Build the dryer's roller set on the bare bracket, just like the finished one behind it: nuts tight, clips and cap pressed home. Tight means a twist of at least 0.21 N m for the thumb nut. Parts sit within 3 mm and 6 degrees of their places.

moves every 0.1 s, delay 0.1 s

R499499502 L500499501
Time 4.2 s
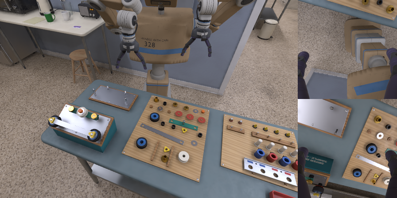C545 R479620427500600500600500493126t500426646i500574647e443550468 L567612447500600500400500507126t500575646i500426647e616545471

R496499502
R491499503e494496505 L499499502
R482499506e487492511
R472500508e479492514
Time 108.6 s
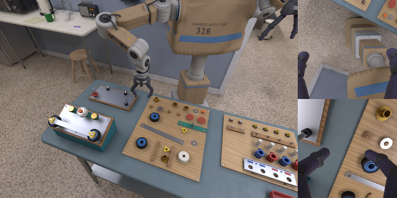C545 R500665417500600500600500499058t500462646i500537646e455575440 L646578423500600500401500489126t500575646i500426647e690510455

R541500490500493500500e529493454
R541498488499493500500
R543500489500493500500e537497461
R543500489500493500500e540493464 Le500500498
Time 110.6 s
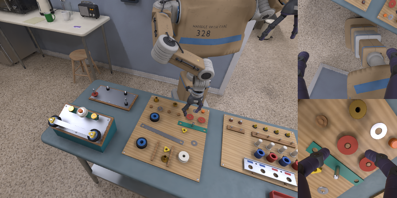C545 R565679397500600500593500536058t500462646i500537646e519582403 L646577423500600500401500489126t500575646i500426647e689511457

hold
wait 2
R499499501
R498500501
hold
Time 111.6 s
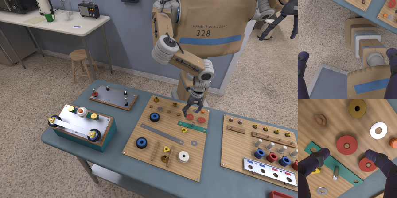C545 R564680397500600500594500535058t500462646i500537646e519582403 L646577423500600500401500489126t500575646i500426647e689510456

R498507501
R498510502
R500509502
R500508501
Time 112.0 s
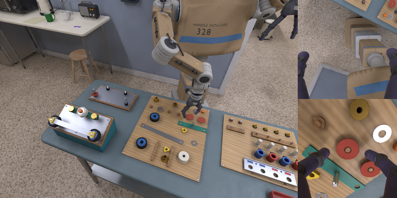C545 R564684397500600499594500535058t500462646i500537646e520584404 L646577423500600500401500489126t500575646i500426647e690510456

R500507501
R500505501
R499502500
R499500501
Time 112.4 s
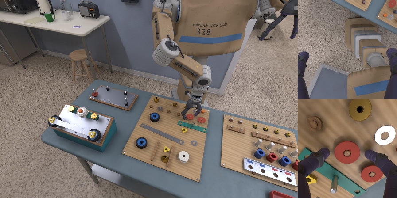C545 R564687397500600499594500535058t500462646i500537646e520586404 L646577423500600500401500489126t500575646i500426647e690510456

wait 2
Rt500505500i500495500
hold
Rt500505500i500495500
Rt500505500i500495500
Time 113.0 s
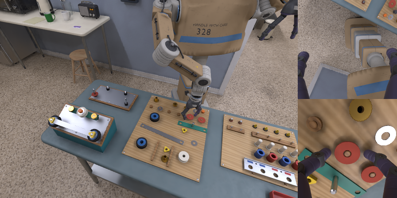C545 R564687397500600499594500535050t500467646i500533646e520586404 L646577423500600500401500489126t500575646i500426647e690510456

Rt500505500i500495500
Rt500505500i500495500
Rt500505500i500495500
Rt500501500i500499500
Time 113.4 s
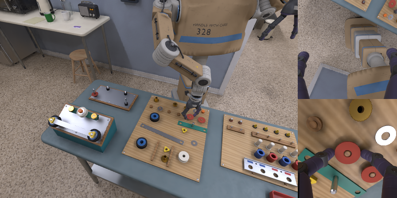C545 R564687397500600499594500535040t500472646i500529647e520586404 L646577423500600500401500489126t500575646i500426647e690510456

Rt500503499i500495499
Rt500506498i500490497
hold
Rt500507499i500490498
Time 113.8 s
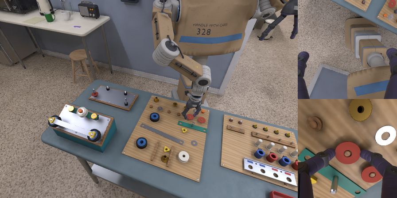C545 R564687397500600499594500535038t500473646i500528646e520586404 L646577423500600500401500489126t500575646i500426647e690510456

hold
hold
R499495501
R499491501
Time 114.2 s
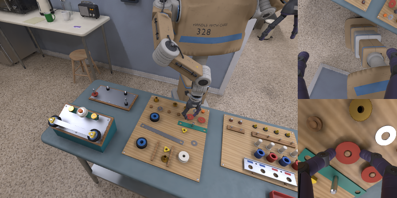C545 R564686397500600499593500536038t500473646i500528646e520586404 L646577423500600500401500489126t500575646i500426647e690510456

R499487502
R498483502
R493479503
R486476505501501500500
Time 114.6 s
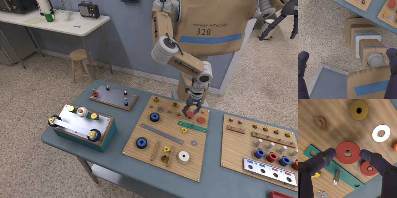C545 R562679398500600499594500535038t500473646i500528646e517582403 L646577423500600500401500489126t500575646i500426647e690510456

R479476507501505500500
R473478509500509500500
R466481510500511500500
R463486510501511500500e465489506
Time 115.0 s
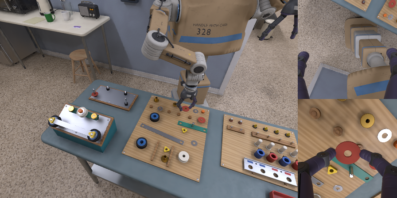C545 R551670401500600499597500524038t500473646i500528646e504576404 L646577423500600500401500489126t500575646i500426647e690510456

R461488510501511500500
R461489510501511501500
R461491509500511501500
R462492510500511500500
